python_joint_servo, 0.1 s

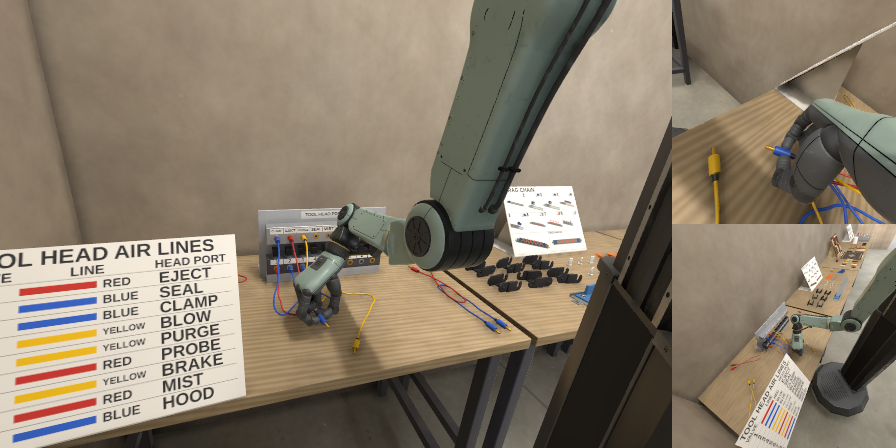R joints 44 6 76 34 -98 -101, 388 -151 32, -13 8 -99, 50 87 0, 1, tips 22 40 128, 25 68 131, 8 52 77, -13 50 69. Torso joints 830. Base. Camera 104 386 491, 41 -85 -32, -89 -45 6
arm.servo_j([0.769, 0.099, 1.323, 0.595, -1.716, -1.767])
arm.gripper.move(0.001)
arm.move_thumb(0.022, 0.040, 0.128)
arm.move_index(0.025, 0.068, 0.131)
arm.move_middle(0.008, 0.052, 0.077)
arm.move_ring(-0.013, 0.050, 0.069)
torso.move(0.830)
base.move(0.000, 0.000, 0.000)

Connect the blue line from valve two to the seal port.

arm.servo_j([0.769, 0.096, 1.346, 0.598, -1.737, -1.753])
arm.gripper.move(0.000)
arm.move_thumb(0.023, 0.046, 0.126)
arm.move_index(0.026, 0.063, 0.128)
arm.move_middle(0.008, 0.053, 0.076)
arm.move_ring(-0.013, 0.050, 0.068)
